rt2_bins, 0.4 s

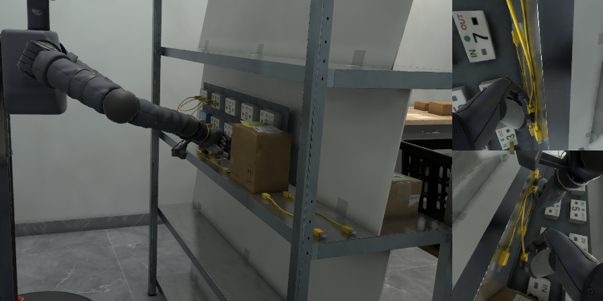R 689 -192 48, 79 -22 -57, 27 96 0, 4, tips 15 33 124, 16 59 125, 7 45 64, -10 43 57, -22 42 52. L 673 49 10, 27 77 -57, -94 33 0, 13, tips 14 -27 124, 15 -67 126, 7 -43 74, -10 -40 66, -21 -39 60. Base. Camera 204 -1855 453, 26 94 -21, 97 -26 5

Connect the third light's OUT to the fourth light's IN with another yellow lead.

0 128 128 128 128 128 128 255 128 128 128 128 128 128 128 128 128 128 128 128 128 128 128 128 128 128 128 128 128 241 128 124 128 129 133 128 128 128 128 128 128 128 128 128 128 128 128 128
